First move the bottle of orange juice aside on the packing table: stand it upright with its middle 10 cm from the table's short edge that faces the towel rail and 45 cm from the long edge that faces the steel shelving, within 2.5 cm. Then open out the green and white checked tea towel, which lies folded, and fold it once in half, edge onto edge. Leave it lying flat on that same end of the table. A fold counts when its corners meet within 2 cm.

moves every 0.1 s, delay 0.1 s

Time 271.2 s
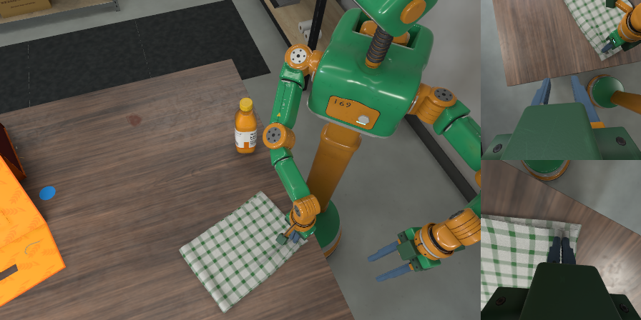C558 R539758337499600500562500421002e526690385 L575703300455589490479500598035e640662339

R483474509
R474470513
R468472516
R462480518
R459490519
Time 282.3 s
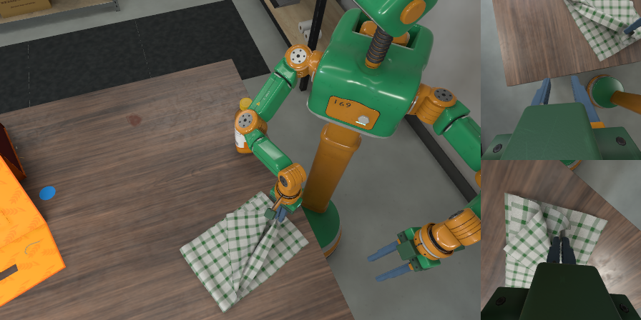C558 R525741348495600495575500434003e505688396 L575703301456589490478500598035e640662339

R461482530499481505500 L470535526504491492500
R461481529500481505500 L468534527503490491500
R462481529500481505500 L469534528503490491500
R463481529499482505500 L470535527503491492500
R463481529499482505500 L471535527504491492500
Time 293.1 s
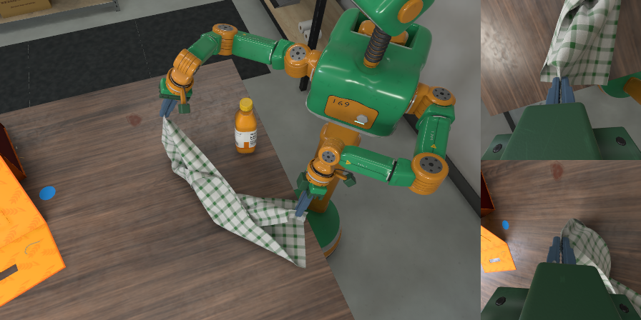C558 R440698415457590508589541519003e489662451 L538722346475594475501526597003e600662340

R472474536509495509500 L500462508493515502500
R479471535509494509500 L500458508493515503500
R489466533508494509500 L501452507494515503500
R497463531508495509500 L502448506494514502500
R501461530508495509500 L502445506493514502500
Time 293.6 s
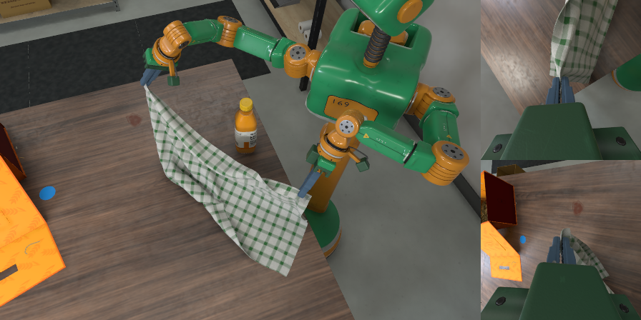C558 R428683434444581515580549535003e491660457 L538699350463589472526539589003e605651341

R503460530508495509500 L502445507494514503500e508473508
R504461529508496508500 L501444507494514503500
R504462529508496507500 L501443506494514503500
R504462529508495507500e513485513 L501444506493515503500
R504462529508495507500e521476518 L502444507493515503500
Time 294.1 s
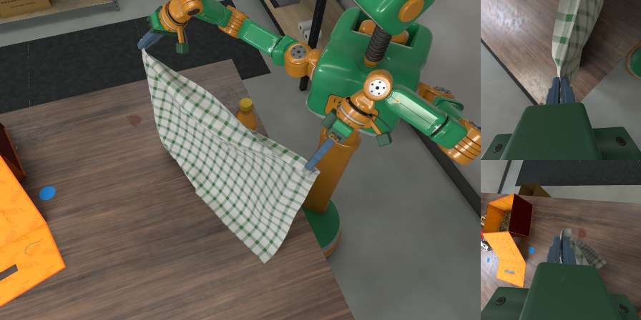C558 R429663449432570519569554549003e495657463 L538670353452583473545550574003e610638344

R504460529508495508500e521477515 L503444507493514503500
R504462526507495508500 L503447507494513503500
R504476517 L502467505496509502500
L501488502
R500499500501500501500
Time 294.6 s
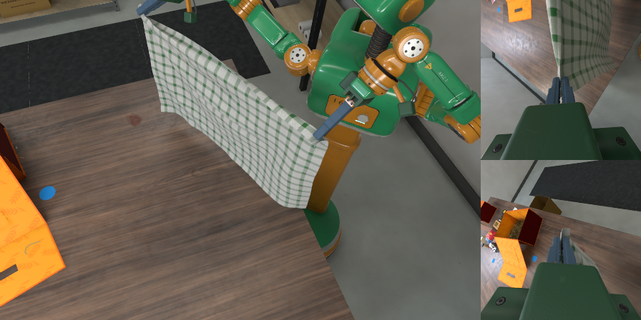C558 R431646461423561520559555560003e504647469 L539647356444579476557558558003e610629351

hold
hold
hold
hold
R503499502 L503499502
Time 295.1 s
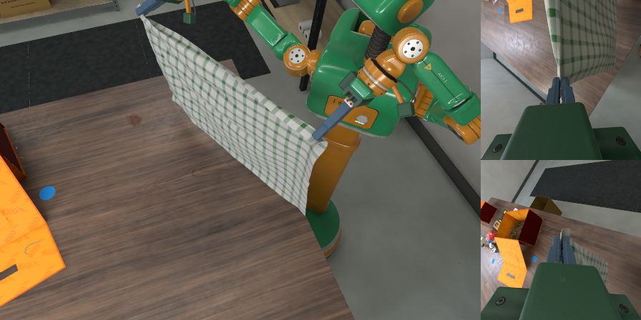C558 R430646460423560520559554560003e504647470 L538647355444579476557559558003e610629351

R503499502
L502499501
hold
hold
hold
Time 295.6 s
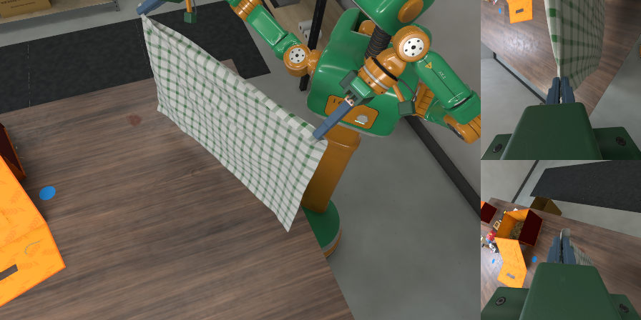C558 R431646461423560520559554560003e504647470 L538646356444579476557559558003e610629351

hold
hold
hold
R477497476492499506500 L478498475494499506500
R453494451484498512500 L454496450488499511500
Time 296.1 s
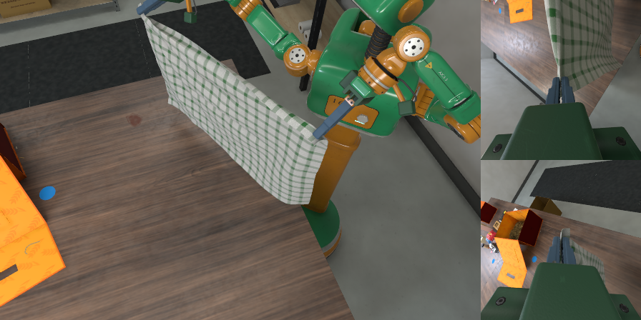C558 R430646460422560520558556559003e504647470 L537646355443578475556560557003e610629351

R442496439481498514500 L444496439485499513500
R445499442482497515500 L447498441484499514500e483514496
R453500450483497516500 L454500448483499515500
R459498456483497516500 L460499454483499516500
R462496459482497517500 L464496458482499517500
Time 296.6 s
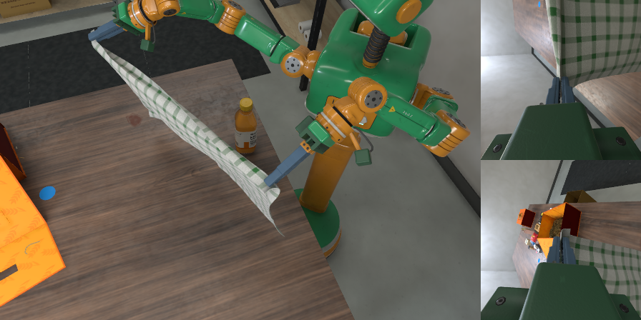C558 R401646431410543501540583539003e494647456 L509646326428554457539583539003e600636349

R465485464478498522500 L467486461480499519500
R469474469473498527500 L471476466479499520500
R476482474477497523500 L477483473482499517500
R486513482490496510500 L486512483492499507500
R496553493506496494500 L496552494504499495500
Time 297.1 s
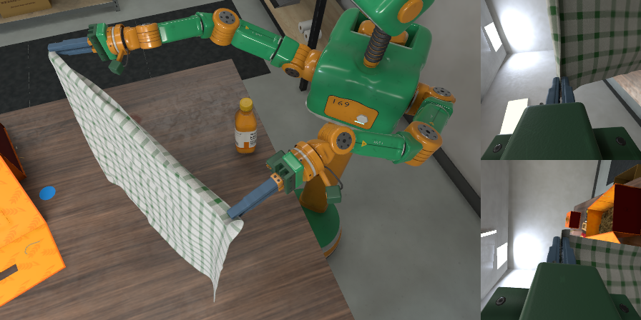C558 R384640413401506489506600505003e490646444 L492640308417516446512599512003e591645349

R507600505521495478500 L506600504517498483500e495528495
R518630517531494466500 L517630515527497474500e493530498
R532630530532493462500 L530631529531497468500
R543620539529491462500 L541621541532497465500
R546597540521492467500 L544597544527497469500
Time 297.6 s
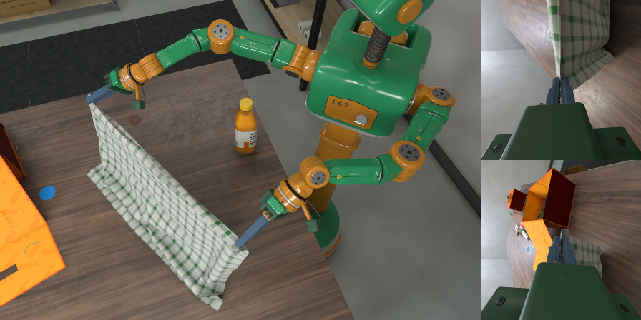C558 R390696420417555493546575547003e487655445 L498696315436565459546575547003e589660347

R542569537513495476500e502523514 L540570539519498476500
R540556534509496480500 L537557536515498479500
R540553533508496481500e502514507 L536554534514498480500
R540551535508497482500e502511505 L537552535514499481500
R543547539507497483500e509524517 L540549541513499481500
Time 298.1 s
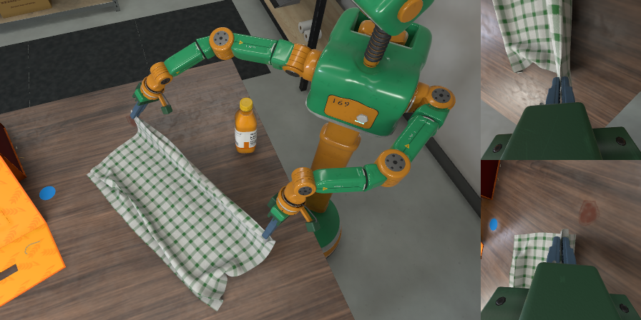C558 R408733439446584502564540566003e488666451 L517732333470594483566534567003e587671349

R547543543505498483500e513529521 L544545545511499482500e501517503
R545534544504499484500 L543536543510499483500
R540524536503499487500 L538526537509499485500
R527513523502499492500 L526515524506500489500
R514505510 L513506511
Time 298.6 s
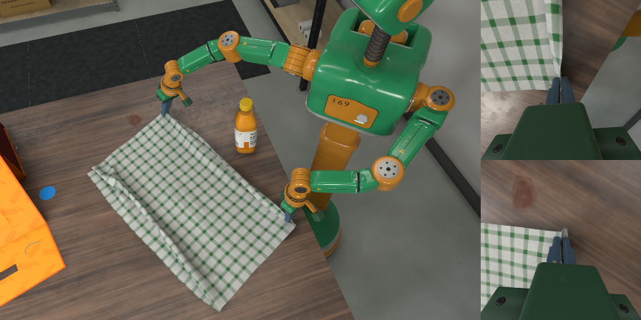C558 R428752459469595507569517570003e494676459 L536752353498600499570502572003e588680350

hold
hold
hold
hold
hold
R503497500 L501500500
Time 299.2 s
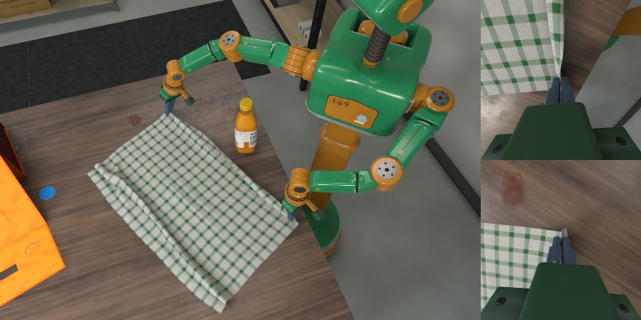C558 R430753460471595507569516571003e495677461 L538753355501600501570499571003e588681351

R503497499 L501500500
hold
R503499500
hold
R503499500502500500500
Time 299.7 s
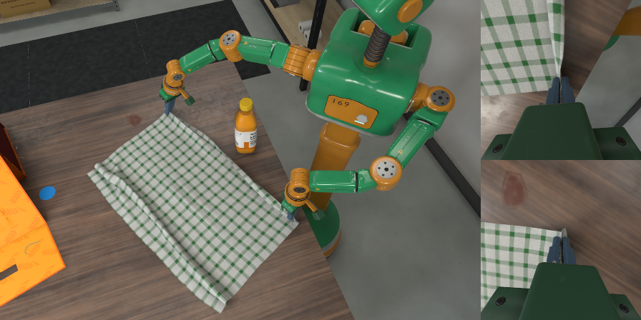C558 R430753460471595507569515571003e495676461 L537753355501600501570499571003e588681351

R503499500508501501500 L501501499
R502499500514501503500e494495493 L499503498
R502499498516501503500e492497488 L499505498
R502500498515501503500 L499504497
R500503499510501502500 L499504497
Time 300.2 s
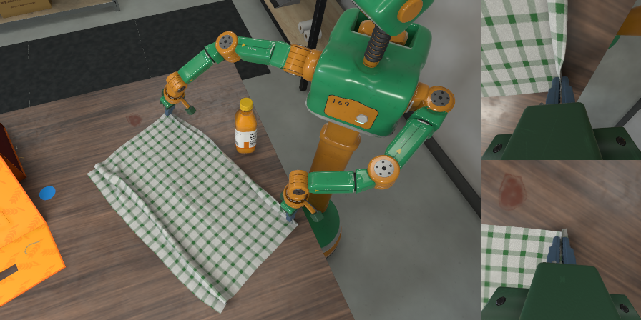C558 R429753459468591527570503571003e493675458 L537755354501600501570499571003e587682352

R498506497504500501500e497512488 L499504498499500501500
R497508494e499515489 L499505498
R497508495500499500500 L499505499
R500505496 L500503499
R502501499500499501511 L501500500500500501509
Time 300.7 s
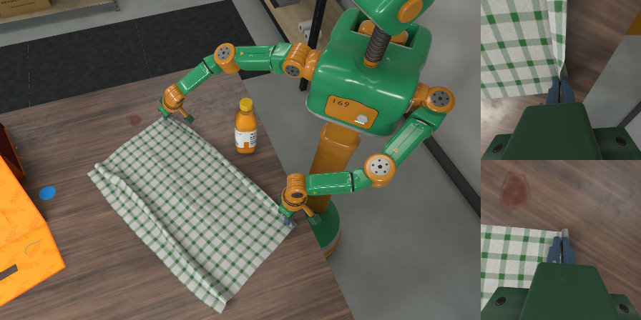C558 R427757458467588533570499571003e491681452 L535757352500600500570500571003e585683354

R505501503
R507501506500500500523 L502500500500500500520
R508500507
R508501508499500500514 L501500501500500500511
R509501508
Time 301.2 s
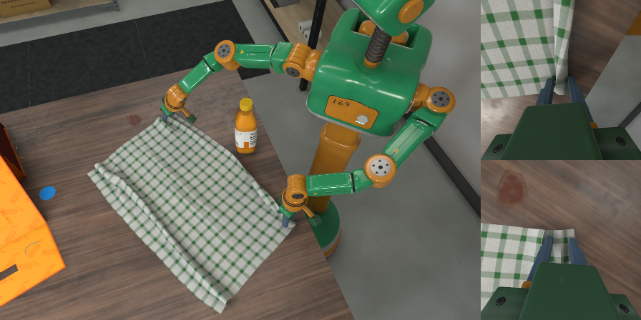C558 R429757459466588533570500572037e491679453 L535757352500600500570500571033e585683354

R509501507500501499500
R507501505 L501499501
R505498503500500499493 L501497501
R504490503 L501489501
R503481505 L500480502
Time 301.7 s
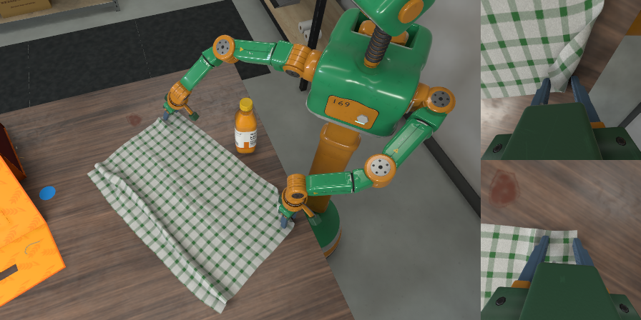C558 R431756461466588533570500572034e491674454 L535756352500600500570500571035e585683354

R497476509500501499500 L494477508
R491477513 L489479513
R493486510 L492487511
hold
R503498502501500501504
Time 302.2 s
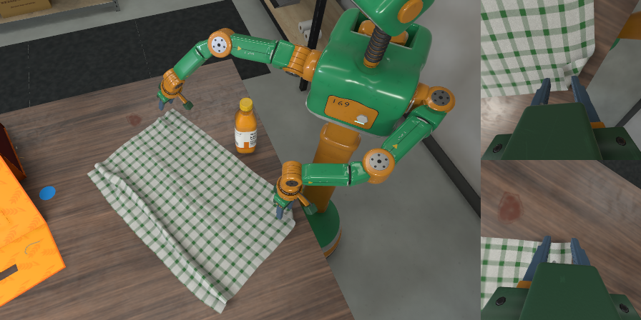C558 R427747465467589532570500571034e488664449 L531747356500600500570500571035e582678355

hold
R504498499500500500497
R503498500
hold
hold
